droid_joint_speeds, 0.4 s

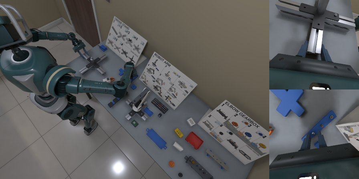R joints 69 59 -96 81 -100 62 -21, 486 -399 41, 7 -2 -100, 72 -69 6, 24. L joints 53 36 -79 67 -61 61 -94, 470 114 24, -16 -72 -68, -98 22 0, 40. Torso joints 464. Base. Camera -97 -740 1158, 41 20 -89, 53 -85 5

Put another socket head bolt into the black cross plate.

[-0.06, -0.11, 0.01, -0.22, 0.14, 0.04, -0.16, 0.79, 0.00, 0.00, 0.00, 0.00, 0.00, 0.00, 0.00, 0.75, 0.000, 0.000, 0.000, 0.000]
